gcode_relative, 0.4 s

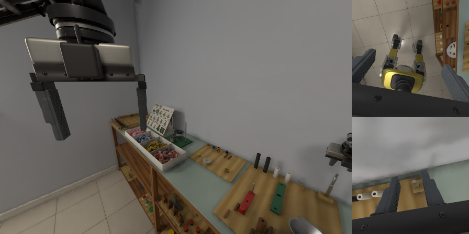R 316 -817 1045, 24 -56 -79, -92 -40 0, 36. L 340 31 1315, 0 0 -100, 0 -100 0, 110. Base. Camera 129 -28 1391, 91 -28 -30, -29 -96 0

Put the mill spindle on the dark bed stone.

T1 G91 G1 X-0.8 Y-4.5 Z-1.1 A0.1 B0.0 C0.5 S35.8
